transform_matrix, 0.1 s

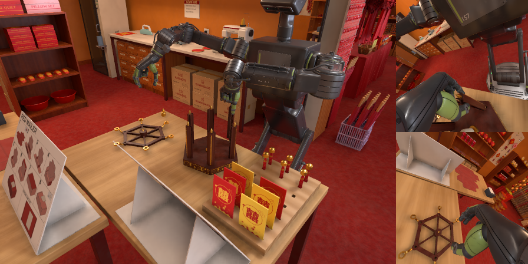R 523 -400 244, 1 1 -100, 86 -51 0, 52, tips 15 13 124, 24 81 126, 6 80 125, -10 40 66, -21 39 59. L 373 -19 182, 0 0 -100, 75 66 0, 10, tips 16 -30 124, 16 -64 125, 7 -45 63, -10 -42 56, -22 -42 51. Base. Camera 1169 530 626, -63 -59 -50, -68 73 0
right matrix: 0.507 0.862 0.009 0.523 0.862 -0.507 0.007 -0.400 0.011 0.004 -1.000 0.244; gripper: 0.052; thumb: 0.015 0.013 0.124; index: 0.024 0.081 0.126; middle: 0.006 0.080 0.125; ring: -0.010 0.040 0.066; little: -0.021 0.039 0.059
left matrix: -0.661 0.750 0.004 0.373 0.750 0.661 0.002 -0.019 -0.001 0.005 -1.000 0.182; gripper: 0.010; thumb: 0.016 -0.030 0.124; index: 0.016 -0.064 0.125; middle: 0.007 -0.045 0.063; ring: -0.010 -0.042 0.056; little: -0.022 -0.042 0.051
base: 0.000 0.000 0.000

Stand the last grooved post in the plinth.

right matrix: 0.507 0.862 0.009 0.523 0.862 -0.507 0.008 -0.400 0.011 0.004 -1.000 0.244; middle: 0.006 0.081 0.125
left matrix: -0.661 0.750 -0.002 0.372 0.750 0.661 -0.004 -0.018 -0.002 -0.004 -1.000 0.177; gripper: 0.000; thumb: 0.017 -0.042 0.121; index: 0.017 -0.053 0.121; ring: -0.011 -0.043 0.056; little: -0.021 -0.041 0.052
